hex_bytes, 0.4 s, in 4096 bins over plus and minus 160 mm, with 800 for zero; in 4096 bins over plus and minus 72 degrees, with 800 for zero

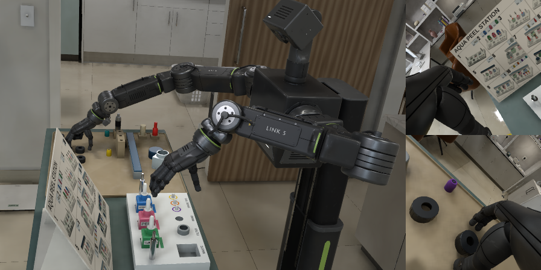R -366 813 1676, 0 100 0, -98 0 -22, 55, tips 13 5 105, 20 73 106, 6 73 105, -8 33 55, -18 33 50. L 0 546 971, 0 100 0, 97 0 23, 81, tips 13 10 103, 18 -89 104, 3 -90 105, -11 -90 102, -24 -88 86. Base. Camera 836, 4 39 92, 99 -11 0

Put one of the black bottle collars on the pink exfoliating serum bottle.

807807815800800800BBA8018AC80180075A801800767801800800800800800800800800800800800800000800800800800800800800800800800800800800800800800800800
